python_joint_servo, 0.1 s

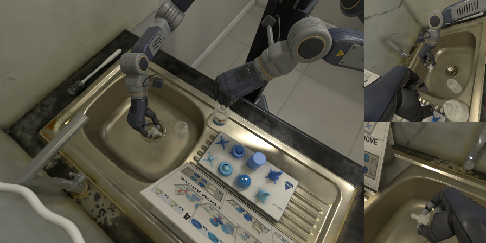R joints 23 50 -50 63 55 -58 15, 637 -66 182, -12 45 -89, 98 20 -3, 9, tips 14 30 124, 15 63 125, 7 45 64, -10 42 57, -22 41 52. L joints 49 95 -85 114 78 -56 31, 458 77 343, 4 -5 -100, -77 63 -6, 15, tips 15 -26 124, 15 -69 125, 6 -43 74, -10 -40 66, -21 -39 59. Torso joints 628. Base. Camera 748 197 835, -28 -30 -91, -66 75 -4
right.servo_j([0.399, 0.872, -0.876, 1.095, 0.960, -1.016, 0.260])
right.gripper.move(0.009)
right.move_thumb(0.014, 0.030, 0.124)
right.move_index(0.015, 0.063, 0.125)
right.move_middle(0.007, 0.045, 0.064)
right.move_ring(-0.010, 0.042, 0.057)
right.move_little(-0.022, 0.041, 0.052)
left.servo_j([0.864, 1.660, -1.480, 1.988, 1.358, -0.983, 0.541])
left.gripper.move(0.015)
left.move_thumb(0.015, -0.026, 0.124)
left.move_index(0.015, -0.069, 0.125)
left.move_middle(0.006, -0.043, 0.074)
left.move_ring(-0.010, -0.040, 0.066)
left.move_little(-0.021, -0.039, 0.059)
torso.move(0.628)
base.move(0.000, 0.000, 0.000)

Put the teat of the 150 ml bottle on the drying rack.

right.servo_j([0.410, 0.856, -0.813, 1.102, 1.088, -1.044, 0.215])
right.gripper.move(0.000)
right.move_thumb(0.014, 0.037, 0.122)
right.move_index(0.016, 0.057, 0.124)
right.move_little(-0.021, 0.041, 0.052)
left.servo_j([0.875, 1.652, -1.456, 1.964, 1.405, -0.973, 0.469])
left.gripper.move(0.016)
left.move_index(0.015, -0.068, 0.125)
left.move_ring(-0.010, -0.040, 0.065)
